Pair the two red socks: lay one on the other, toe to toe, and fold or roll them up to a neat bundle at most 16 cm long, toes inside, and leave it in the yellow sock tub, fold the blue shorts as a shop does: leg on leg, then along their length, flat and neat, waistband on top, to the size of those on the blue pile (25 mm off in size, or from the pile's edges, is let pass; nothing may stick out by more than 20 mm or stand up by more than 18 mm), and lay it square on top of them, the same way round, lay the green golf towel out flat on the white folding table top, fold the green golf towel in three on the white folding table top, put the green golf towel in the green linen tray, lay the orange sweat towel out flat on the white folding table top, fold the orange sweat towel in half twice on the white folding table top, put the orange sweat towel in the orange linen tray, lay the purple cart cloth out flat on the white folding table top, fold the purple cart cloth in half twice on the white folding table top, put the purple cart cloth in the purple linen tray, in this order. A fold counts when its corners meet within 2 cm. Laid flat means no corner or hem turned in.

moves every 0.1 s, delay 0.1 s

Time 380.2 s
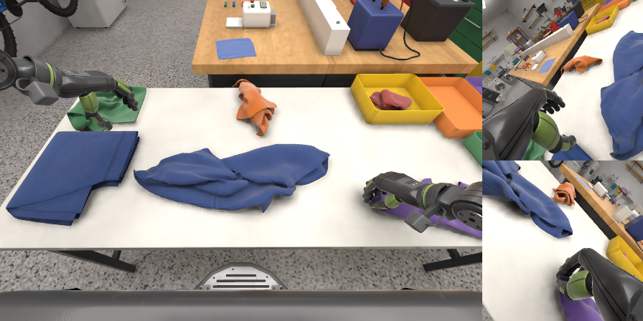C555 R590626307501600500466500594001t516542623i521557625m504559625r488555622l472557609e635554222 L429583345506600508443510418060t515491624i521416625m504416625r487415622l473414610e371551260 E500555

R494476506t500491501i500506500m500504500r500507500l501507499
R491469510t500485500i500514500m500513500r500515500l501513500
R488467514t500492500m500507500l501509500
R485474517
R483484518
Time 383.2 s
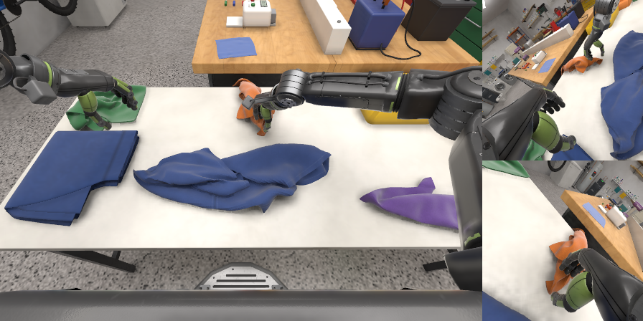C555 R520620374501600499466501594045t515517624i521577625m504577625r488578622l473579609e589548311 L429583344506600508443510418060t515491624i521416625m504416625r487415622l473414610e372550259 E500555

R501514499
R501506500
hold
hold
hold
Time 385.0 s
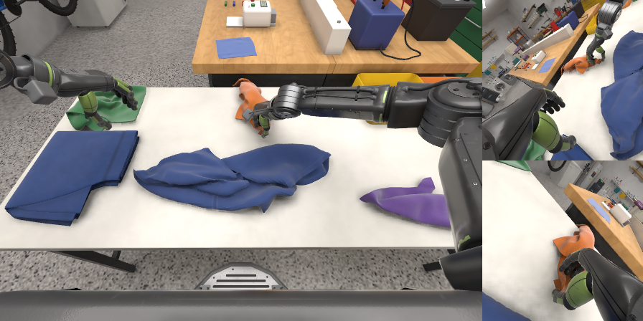C555 R520627375501600500466500594035t516524624i521573625m504574625r488572622l473573609e588552311 L429583345506600508443510418060t515491624i521416625m504416625r487415622l473414610e372551259 E500555

R501502498t500504500m500497500r500496500l500496500
R501502499t500504499i500495499m500496500r500496500l500496500
Rt500504500i500496500r500496500
Ri500496500m500497500r500496500l500498500
R501502499t499500500i500498500l500498500
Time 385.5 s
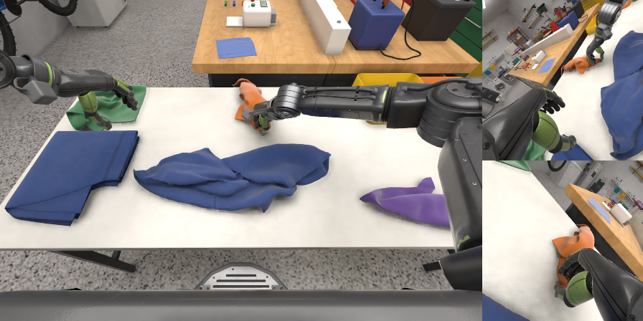C555 R519627375501600500466500594021t516532623i521567624m504569624r487567622l473569609e588552311 L429583345506600508443510418060t515491624i521416625m504416625r487415622l473414610e372550259 E500555

Rt500503500i500496500m500497501r500497500l500497500
Rt500504499m500497500r500497500l500497500
R501502499i500496499
Rt500504499i500496499m500497500r500497500l500497500
R501502499
R501502499
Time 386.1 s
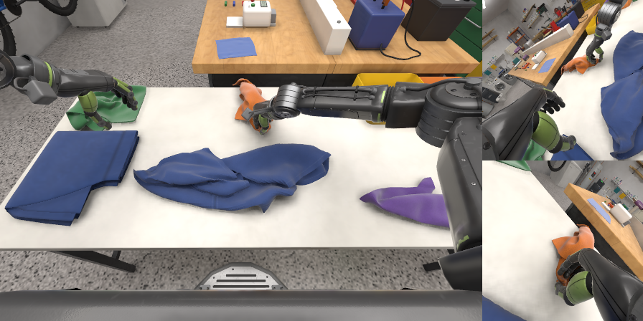C555 R519628375501600500466500594014t516535622i521564624m504566624r487563622l473565609e587552311 L429583345506600508443510418060t515491624i521416625m504416625r487415622l473414610e372550259 E500555

R501502499t500503499i500497500m500498500r500498500l500499500
R501502499m500498500l500499500
R501502499t500504499i500497500
R501503499m500498500r500498499l500499500
R501502499i500497499l500499500
R501502499t500504499m500498500
Rr500499500l500499500
hold
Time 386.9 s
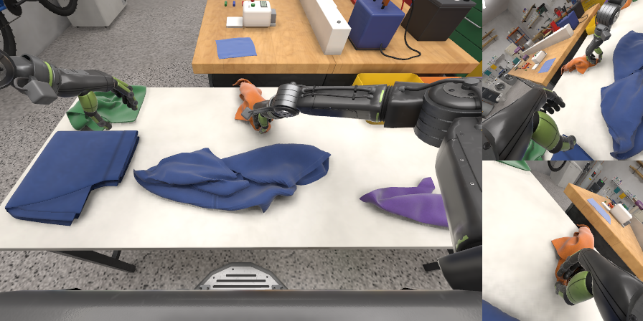C555 R519628376501600500466500594011t516536622i521561624m504563624r487559621l473561609e587552312 L429583345506600508443510418060t515491624i521416625m504416625r487415622l473414610e372551259 E500555

hold
R501498499
R501497499
R501495499499500501500t500504499
R500491500i499497500m500499500r500499500
R500488501
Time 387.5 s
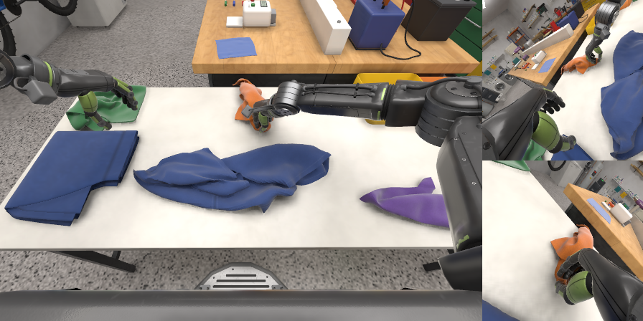C555 R519626376500600499466501594009t516537622i521560624m504562624r487559621l473561609e587552311 L429583345506600508443510418060t515491624i521416625m504416625r487415622l473414610e372550259 E500555

R500487500t500503499m500498500l500499500
R501486501t500504499r500499500
R501486501501501501500i500498499m500498500l500498500
R501487501i500497499r500499500
R501488501501501500500m500498499r500499500
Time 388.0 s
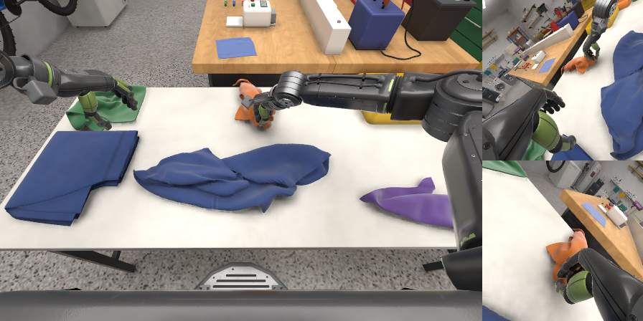C555 R519620377499600500466500594006t516539622i520559624m504561625r487558621l473560609e588549311 L429583344506600508443510418060t515491624i521416625m504416625r487415622l473414610e372550259 E500555

R502488502502501500500
R501487502
R501487501502500501500m500498500
R501488501502500501500
R502489501502501501500e501492499
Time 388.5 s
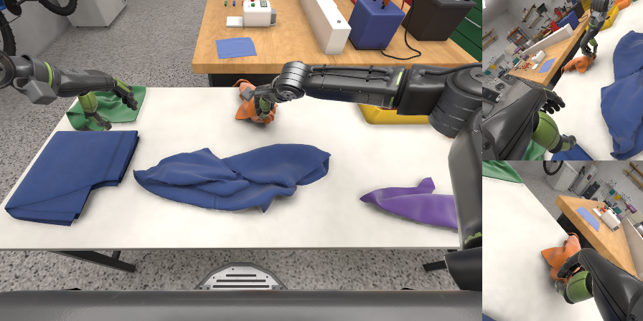C555 R519613378499600503467496594006t516539622i520558624m504561625r487557621l473559609e589546311 L429583344506600508443510418060t515491624i521416625m504416625r487415622l473414610e372550259 E500555

R501488501502501501500t500504499r500499500l500499500e501492499
R501489501502501501500m500498499
R501490501502501501500
R501493500i500497499m500497499
R501494500501500500500
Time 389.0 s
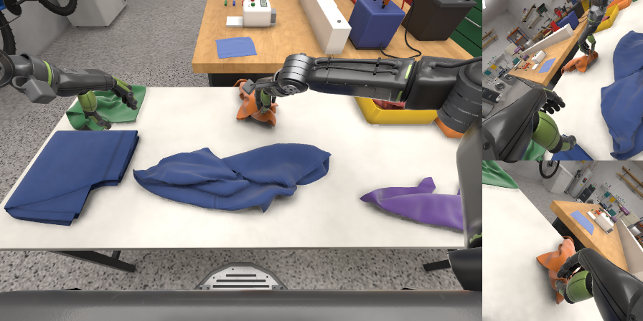C555 R519608379497600506469493595005t516540622i520559624m504561625r487556621l473558609e590543310 L429583344506600508443510418060t515491624i521416625m504416625r487415622l473414610e372550259 E500555

R501497500501500500500
hold
Rt500504499
hold
Ri500496499
Rr500499500
R502498498l500499500
Rm500497499
Rt500505499
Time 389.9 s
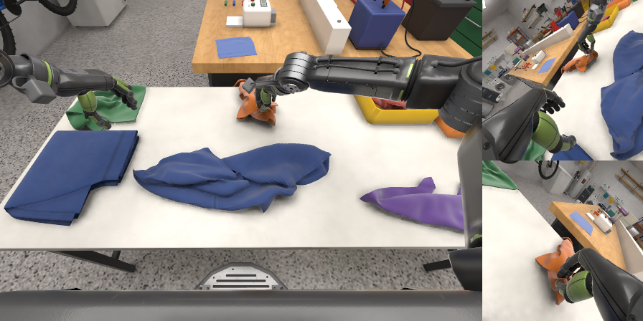C555 R519607380497600507469492595005t516540622i521558624m504560625r487555621l473558609e590543310 L429583344506600508443510418060t515491624i521416625m504416625r487415622l473414610e372550259 E500555

R501499498
hold
R501499499i500496499
R501494500501501500500m500496499r500499500l500499500
R501484502503501501500t500505498i500495499
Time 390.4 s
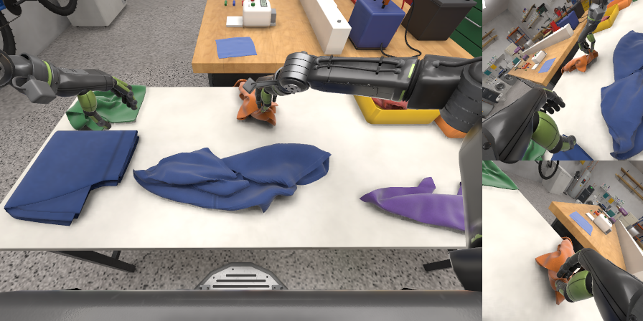C555 R520607379497600507469492595004t516540623i521558625m504560625r487555621l473557609e591543310 L429583344506600508443510418060t515491624i521416625m504416625r487415622l473414610e372550259 E500555

R502472505506501502500
R503463506507502502500t500506498
R503456507508502502500e504482496
R505453508509502503500r500499500e505481495
R506452507509503503500l500499500e506483494
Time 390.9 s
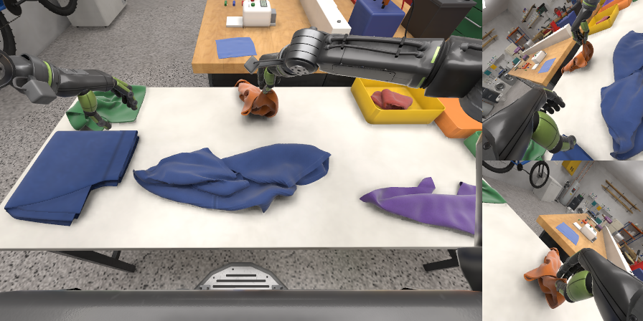C555 R521587384494597521473478594004t516540623i521558625m503560626r488554621l473556609e594535307 L429583344506600508443510418060t515491624i521416625m504416625r487415622l473414610e372550259 E500555

R506453506509503502500m501496498e505485494
R508453506509503502500i500495498e505485494
R509455504508503502500e506486493
R509458503508503502500e505487493
R510460502507503502500e504488493
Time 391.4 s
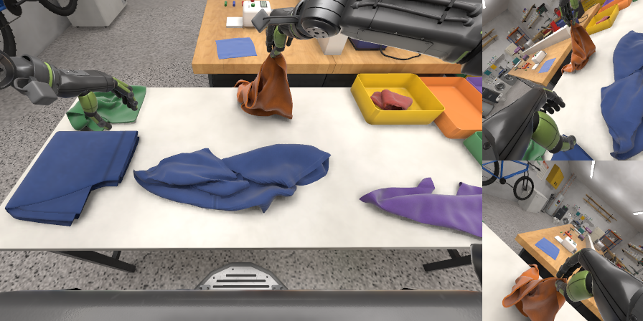C555 R524564388492593535479464591004t516540623i521557625m504560625r488553621l473555609e596529304 L429583344506600508443510418060t515491624i521416625m504416625r487415622l473414610e372550259 E500555

R511460502507503502500e505488493
R511463501506503501500e505489493
R513465499506503501500e505489493
R515466498505503501500
R519466496505503501500
